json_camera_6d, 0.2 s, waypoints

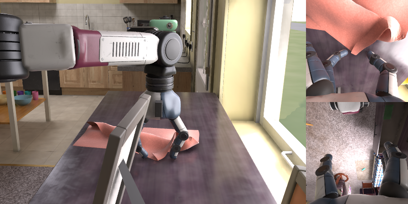R -749 90 218, -1 96 28, 100 2 -4, 126, tips 0 -75 145, 23 74 147, 0 74 147, -23 74 147. L 13 112 732, -1 96 28, 100 2 -4, 47, tips 0 33 145, 23 -103 129, 0 -31 146, -23 -102 129. Camera 1382, 1 -96 -28
{"right": {"position": [-0.749, 0.090, 0.218], "rotation": [0.043, -0.279, 0.959, 0.999, 0.019, -0.040], "gripper": 0.126, "thumb": [0.000, -0.075, 0.145], "index": [0.023, 0.074, 0.147], "middle": [0.000, 0.074, 0.147], "ring": [-0.023, 0.074, 0.147]}, "left": {"position": [0.013, 0.112, 0.732], "rotation": [0.039, -0.282, 0.959, 0.999, 0.018, -0.035], "gripper": 0.047, "thumb": [0.000, 0.033, 0.145], "index": [0.023, -0.103, 0.129], "middle": [0.000, -0.031, 0.146], "ring": [-0.023, -0.102, 0.129]}}

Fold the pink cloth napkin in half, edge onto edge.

{"right": {"position": [-0.749, 0.090, 0.218], "rotation": [0.043, -0.279, 0.959, 0.999, 0.019, -0.039], "gripper": 0.126, "thumb": [0.000, -0.075, 0.145], "index": [0.023, 0.074, 0.147], "middle": [0.000, 0.074, 0.147], "ring": [-0.023, 0.074, 0.147]}, "left": {"position": [0.018, 0.114, 0.731], "rotation": [0.035, -0.282, 0.959, 0.999, 0.017, -0.032], "gripper": 0.047, "thumb": [0.000, 0.033, 0.145], "index": [0.023, -0.103, 0.129], "middle": [0.000, -0.032, 0.146], "ring": [-0.023, -0.103, 0.129]}}
